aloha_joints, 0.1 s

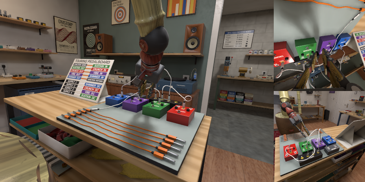R joints 1 0 53 97 109 27 -110, 645 103 123, 59 41 -70, -22 91 35, 22. Torso joints 254. Camera 120 -207 253, 81 55 -20, 57 -82 4
[0.024, 0.003, 0.924, 1.687, 1.911, 0.464, -1.912, 0.17, 0.254]

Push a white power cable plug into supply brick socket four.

[-0.045, 0.163, 0.638, 1.812, 1.652, 0.373, -1.440, 0.17, 0.254]
